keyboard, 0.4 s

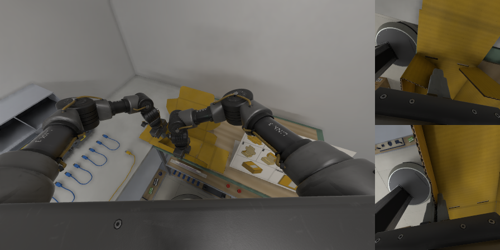R -23 693 282, 6 100 -3, 40 0 92, 3. L -143 694 398, 23 97 -10, 40 0 92, 0. Base. Head -1 54. Camera 756, 0 81 58, 100 0 0

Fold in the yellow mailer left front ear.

R> x3 L> d8 s7
